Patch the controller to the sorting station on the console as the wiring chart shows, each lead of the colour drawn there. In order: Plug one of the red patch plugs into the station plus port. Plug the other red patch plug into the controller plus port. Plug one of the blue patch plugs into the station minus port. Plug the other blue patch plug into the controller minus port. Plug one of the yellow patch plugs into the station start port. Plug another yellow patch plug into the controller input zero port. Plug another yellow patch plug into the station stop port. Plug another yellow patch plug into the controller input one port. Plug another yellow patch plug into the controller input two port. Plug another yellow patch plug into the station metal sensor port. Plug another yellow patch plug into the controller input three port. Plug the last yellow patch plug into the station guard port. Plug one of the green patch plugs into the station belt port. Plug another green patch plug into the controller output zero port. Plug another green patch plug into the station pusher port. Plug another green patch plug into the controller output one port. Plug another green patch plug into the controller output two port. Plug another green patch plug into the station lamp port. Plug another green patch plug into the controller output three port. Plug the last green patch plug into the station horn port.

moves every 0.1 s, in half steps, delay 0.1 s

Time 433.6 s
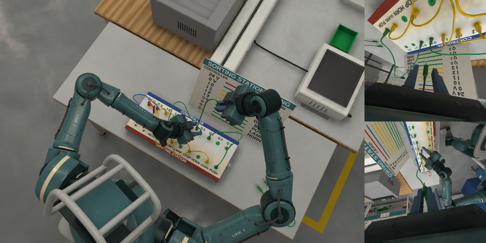C574 R530744333455586525450499413010e567735256 L518830338562575522466500594032e421762357

hold
hold
hold
hold
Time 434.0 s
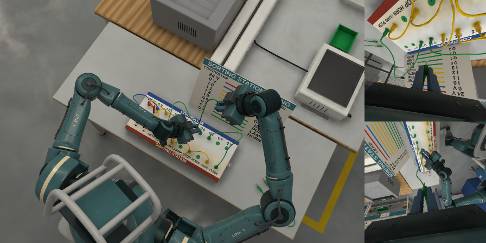C574 R530744333455586525450499413010e567735256 L518830338562575522466500594010e421762357

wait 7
R501512498 L497498497500498500500
R503524497 L491496495
R508544495501498503500 L485498490499498502500
R511562493 L479498488499496504500
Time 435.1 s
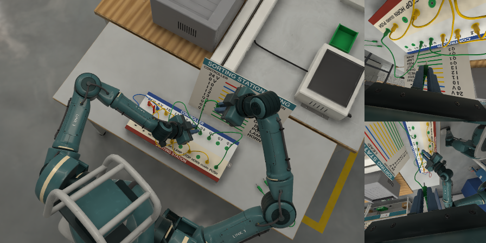C574 R531747333455586525451500413010e568737255 L517829338562575523465500594010e421762357

R513576494501498503500 L475496486498494506500
R513584494503498503500e521542472 L471494485498494506500
R515590495502498505500e520542469 L470496482498494506500
R515590493 L470496482496492505500
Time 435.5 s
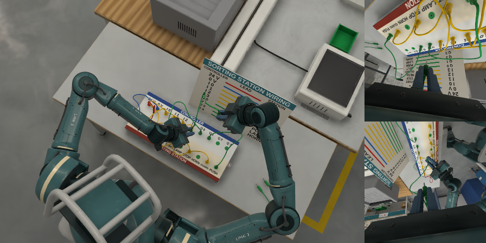C574 R533765331453584526452500412010e573746250 L511828334558578524462500592010e419761357

R515590493501498503500 L470494482498492506500
R515588493503496503500 L470496482498494506500
R513586494 L468496484498494506500e496486500
R513586494501498503500 L467494485498494506500
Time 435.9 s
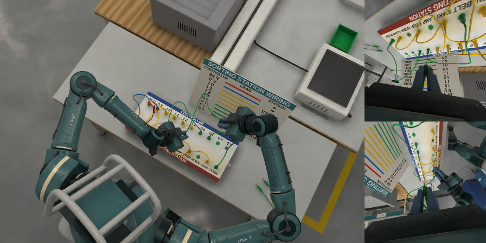C574 R537784330450583526454500411010e577756245 L505827330554580525457501590010e417760358

R513586494501498503500 L468496484498494506500
R514586497503498503500 L468498484498494506500
R512580496503498503500 L471496485498494506500
R508576497501498503500e501528492 L477496487498494506500
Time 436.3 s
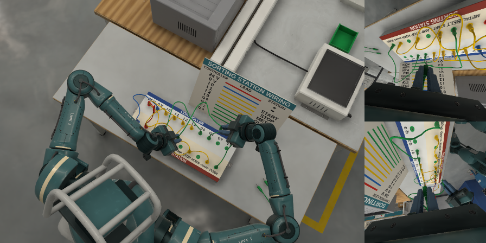C574 R540805329447581526455500410010e578766240 L497826326549583526452500588010e416758358

R505574498500498504500e500524496 L485498490
R504572500502498505500 L489498494499498502500
R504572500 L494500498
R504570500501498503500
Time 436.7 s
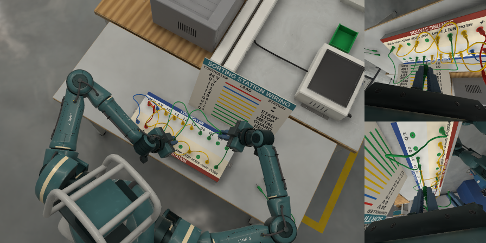C574 R541819329444579526457499410010e578771240 L495826325547584527450500587010e415757358

R506568500503498503500
R504568500503498503500
R504562500e495522507
R506556502501500503500
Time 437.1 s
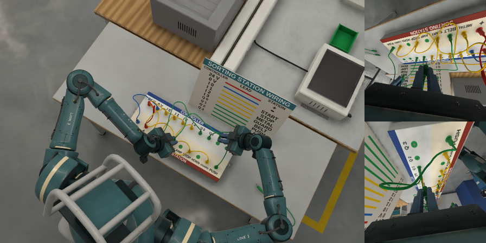C574 R542834329442577526458499409010e577778240 L495826325547584527450500587010e415757358

R507550503
R507546503
R507542503
R506542502
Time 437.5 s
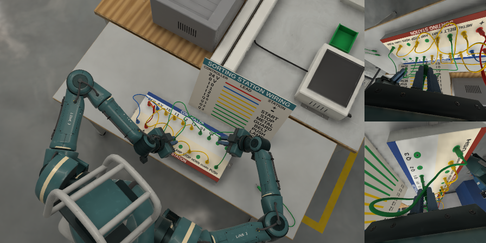C574 R543845329441576527458499409010e576783242 L495826325547584527450500587010e415758358

R504540501
R502536501
R499530502
R497524501
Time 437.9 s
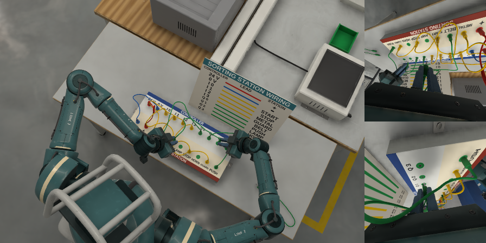C574 R544853330441576527458499409010e574787244 L495826325547584527450500587010e415758358

R498518499
R501512498e501498503
hold
hold
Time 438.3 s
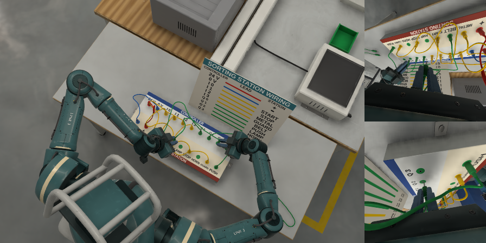C574 R544857330441576527458500409010e573789245 L495826325547584527450500587010e415758358

hold
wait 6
R499502502
R499502504
R498502506
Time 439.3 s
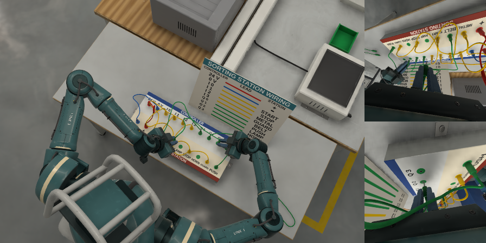C574 R544857330441576527458499409010e573789245 L495826325547584527450500587010e415758358

R498502506
R499502504502500501500
hold
hold
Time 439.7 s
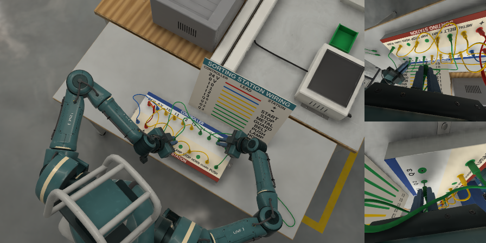C574 R543857331441576527458500409010e573789246 L495826325547584527450500587010e415758358

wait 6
R499500497
hold
R501502498
hold
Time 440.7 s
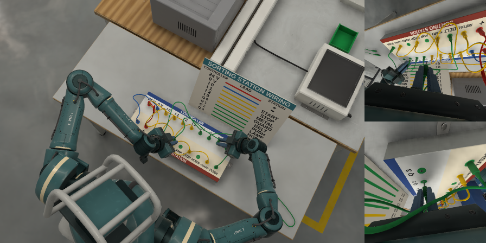C574 R543857330441576527458500409010e573789245 L495826325547584527450500587010e415758358

R500506500
R500508500
R500508500
R500508500
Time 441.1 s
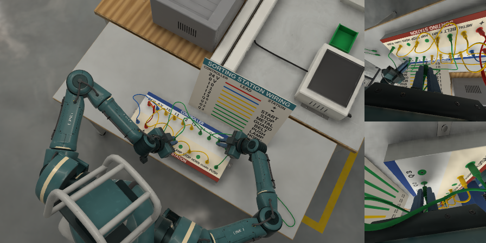C574 R544858330441576527458500409010e573790246 L495826325547584527450500587010e415758358

hold
hold
hold
R500508500
R500512500
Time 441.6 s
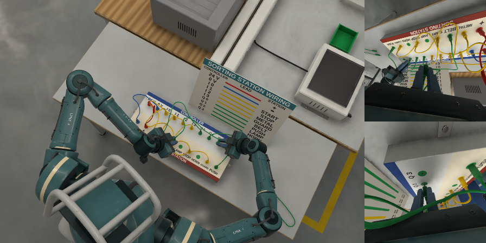C574 R544859330441576527458500409010e573790246 L495826325547584527450500587010e415758358

R500512500
R500512500
R498516499
R498518499499500497500
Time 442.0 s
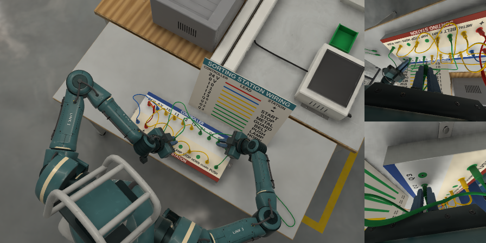C574 R544860330441576527458500409010e572791246 L495826325547584527450500587010e415758358

R498520499
R498520499
hold
hold
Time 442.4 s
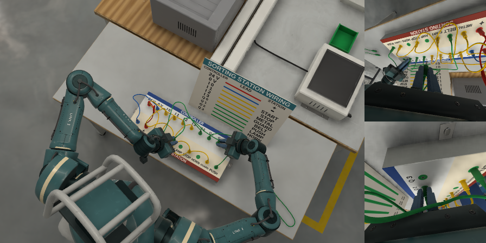C574 R544861330441576527458500409010e572791246 L495826325547584527450500587010e415758358

hold
R498510499
R498506499
R498502499
R498498499
hold
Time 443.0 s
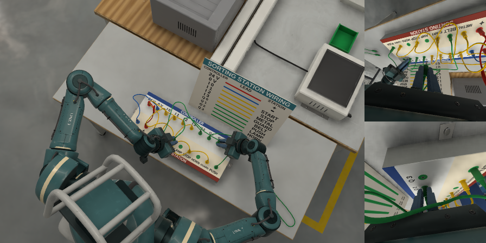C574 R544861330441576527458500409010e572791246 L495826325547584527450500587010e415758358

hold
hold
R498498499499500502517
R498500499
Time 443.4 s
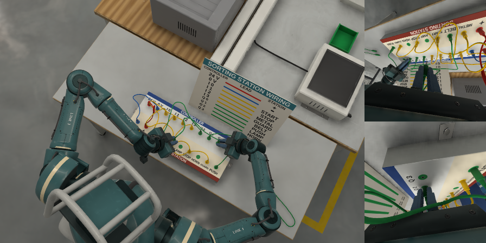C574 R544861330442577527458500409011e572791246 L495826325547584527450500587010e415758358

R500502500500500500500
hold
hold
hold
R503494499 L503506499501496498500
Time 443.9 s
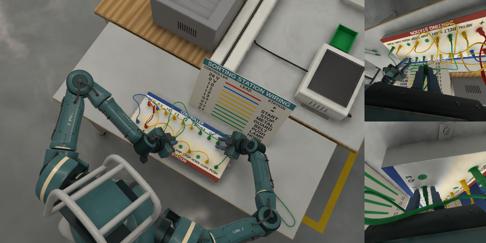C574 R543861330441576527458500409027e572791246 L495826325547584527450500587010e415758358

R503486497 L504514500501490496500
R507476494 L508524501504484495500
R509470493 L513532501505478493500e539528493
R510462495498500499500 L513534499505474491500
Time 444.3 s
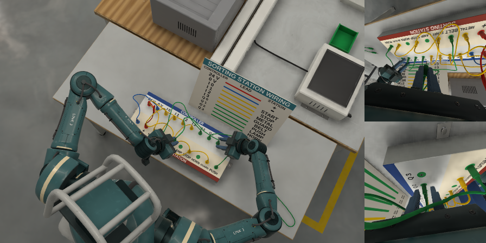C574 R544857329441576527458500409027e573789244 L496830325547582533442500582010e421763357

R510458495 L513534499507474492500
R507452494498498499500 L511536500507478494500
R504444495 L510536502505482493500
R503442497501496498500 L507538503504488495500
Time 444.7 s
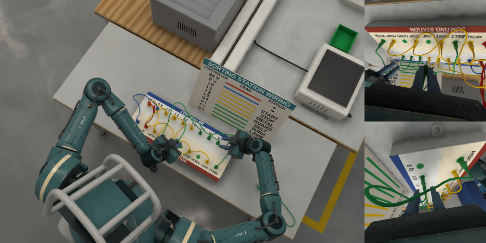C574 R546849328442577526458499409027e575785243 L499836325544579543430500571010e428769355

R501440498 L507538505
R503440497498498499500e508468495 L507536505500498500500e508518495
R505442498498496499500 L505536504e506516496
R511444493499494497500 L505534504e504518495
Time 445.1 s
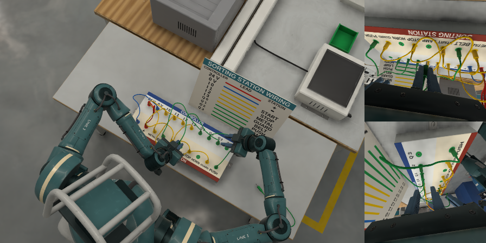C574 R547836328442578525460500408027e577779241 L500845326543577547426500567010e431776353

R520446486498492495500 L505534504e501518496
R534450483498488495500 L505530504e501516496
R542458480497486492500 L502528505e501514498
R536468484498490495500 L500526504
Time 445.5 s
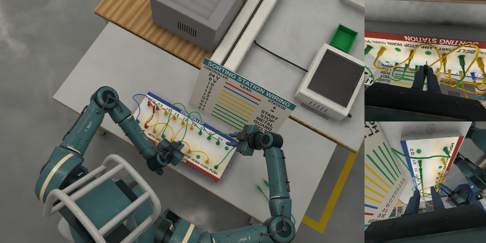C574 R551824325443580520466500406027e578773240 L501852327543577547426500567010e432780352

R523478490497494497500 L501524503
R512488496499496497500 L502516501
R504498500 L500510500
hold
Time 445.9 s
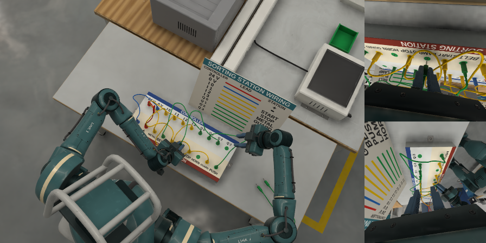C574 R557819323445582516471499404027e578771240 L502857327543577547426500567010e432783351

L500502500
hold
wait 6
L498502499
L499504497
